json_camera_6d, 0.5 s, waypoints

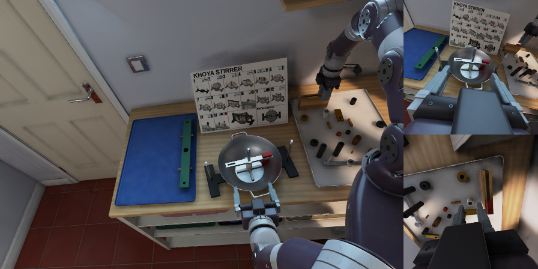R 521 -170 1004, 17 58 80, -2 -81 59, 29. L 159 173 727, 2 -51 86, 98 -14 -11, 94. Base. Camera 937, -18 -57 -80
{"right": {"position": [0.521, -0.170, 1.004], "rotation": [-0.985, 0.114, 0.128, -0.017, -0.807, 0.590], "gripper": 0.029}, "left": {"position": [0.159, 0.173, 0.727], "rotation": [-0.178, -0.849, -0.497, 0.984, -0.141, -0.111], "gripper": 0.094}, "base": [0.000, 0.000, 0.000]}

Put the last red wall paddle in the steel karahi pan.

{"right": {"position": [0.549, -0.206, 1.043], "rotation": [-0.985, 0.114, 0.132, -0.016, -0.812, 0.583], "gripper": 0.029}, "left": {"position": [0.159, 0.173, 0.727], "rotation": [-0.177, -0.849, -0.497, 0.984, -0.141, -0.110], "gripper": 0.094}, "base": [0.000, 0.000, 0.000]}
